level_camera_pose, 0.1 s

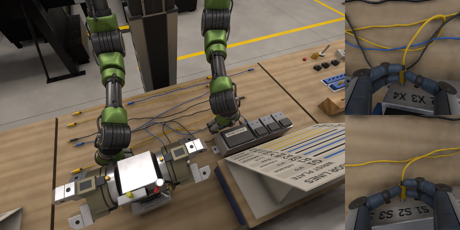R -210 655 205, 11 99 12, 90 -15 42, 3, tips 0 -10 128, 12 9 131, -12 11 131. L 194 654 349, -15 99 1, 95 15 28, 3, tips 0 10 127, 12 -9 130, -12 -11 132. Base. Camera 691, -1 84 55, 100 1 0
R447664301511599512590485542003t500500500i500500500m500500500 L549664337485599501595515528003t500500500i500500500m500500500 B500500500

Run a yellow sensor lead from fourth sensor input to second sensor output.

R448664300511599512590485542000t500511495i500486490m500484488 L549663336485599500595515528000t500487492i500515489m500515491
